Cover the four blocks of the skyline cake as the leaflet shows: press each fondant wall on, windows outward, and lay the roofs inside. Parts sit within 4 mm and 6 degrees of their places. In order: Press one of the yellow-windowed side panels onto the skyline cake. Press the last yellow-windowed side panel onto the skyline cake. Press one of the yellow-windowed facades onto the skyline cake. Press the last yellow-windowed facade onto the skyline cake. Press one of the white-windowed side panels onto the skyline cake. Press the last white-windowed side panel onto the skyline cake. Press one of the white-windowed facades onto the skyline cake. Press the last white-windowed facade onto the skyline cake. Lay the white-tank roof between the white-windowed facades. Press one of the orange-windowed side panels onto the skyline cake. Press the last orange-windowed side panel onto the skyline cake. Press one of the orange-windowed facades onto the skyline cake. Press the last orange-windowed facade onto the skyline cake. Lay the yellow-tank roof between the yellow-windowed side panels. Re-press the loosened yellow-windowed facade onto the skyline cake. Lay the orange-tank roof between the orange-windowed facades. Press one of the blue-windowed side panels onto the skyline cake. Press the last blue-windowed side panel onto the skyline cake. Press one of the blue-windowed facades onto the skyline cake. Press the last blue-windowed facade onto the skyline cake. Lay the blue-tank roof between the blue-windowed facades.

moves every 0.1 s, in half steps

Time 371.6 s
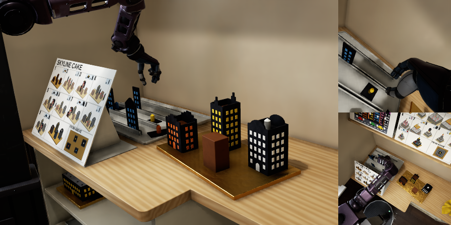C518 R474579595500600499580500561028t513519604i520560605m506560605r492533555l482533550e472495527

hold
hold
hold
hold
hold
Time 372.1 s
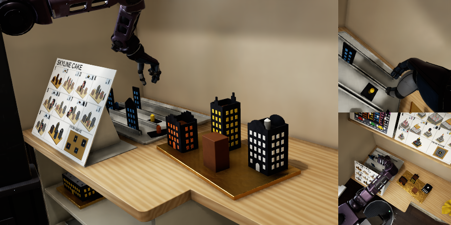C518 R474579595500600499580500561028t513519604i520560605m506560605r492533555l482533550e472495527

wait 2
R498522499
R498550499
R497580501
R498594505
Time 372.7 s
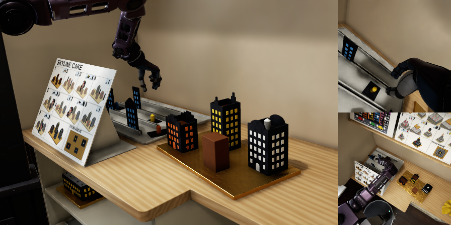C518 R474585595500600499580500561028t513519604i520560605m506560605r492533555l482533550e471501530

R497596503
R498588499
R497574497
R497562497
